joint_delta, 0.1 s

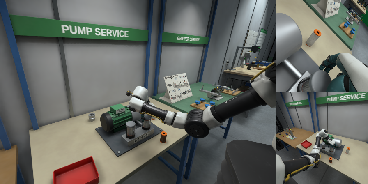R joints 33 14 66 -26 -107 96, 481 -447 133, 0 1 -100, -35 -94 -1, 65, tips 15 6 125, 24 86 125, 6 86 126, -10 41 61, -22 40 56. Torso joints 452. Base. Camera 313 298 593, 28 -89 -35, -95 -32 4

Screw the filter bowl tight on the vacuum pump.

R395528661548612263498t500502500i500500500m500499500r500499503l500500502 B500500500
